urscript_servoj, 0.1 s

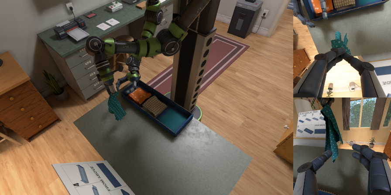R joints -15 -11 72 115 -48 -37, 510 -5 177, 95 29 -6, 30 -95 4, 49, tips 0 -33 145, 12 33 146, -12 33 146. L joints -24 32 76 -43 -110 -94, 616 83 310, 0 0 -100, 23 97 0, 0, tips 0 7 144, 12 -1 145, -12 -4 147. Torso joints 839. Base. Camera 848 657 950, -39 -51 -77, -74 67 -7
servoj([-0.2603, -0.1940, 1.2548, 2.0116, -0.8383, -0.6437]) # right
rq_move(156) # right
set_thumb([0.000, -0.033, 0.145]) # right
set_index([0.012, 0.033, 0.146]) # right
set_middle([-0.012, 0.033, 0.146]) # right
servoj([-0.4212, 0.5566, 1.3242, -0.7569, -1.9274, -1.6429]) # left
rq_move(255) # left
set_thumb([0.000, 0.007, 0.144]) # left
set_index([0.012, -0.001, 0.145]) # left
set_middle([-0.012, -0.004, 0.147]) # left
set_torso([0.839])
set_base([0.000, 0.000, 0.0000])

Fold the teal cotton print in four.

servoj([-0.1794, -0.0890, 1.1119, 1.9003, -0.9868, -0.7315]) # right
rq_move(188) # right
set_thumb([0.000, -0.026, 0.145]) # right
set_index([0.012, 0.026, 0.146]) # right
set_middle([-0.012, 0.026, 0.146]) # right
servoj([-0.4212, 0.5571, 1.3234, -0.7568, -1.9272, -1.6428]) # left
set_thumb([0.000, 0.002, 0.142]) # left
set_index([0.012, 0.002, 0.144]) # left
set_middle([-0.012, 0.002, 0.144]) # left
set_base([0.000, 0.000, 0.0001])
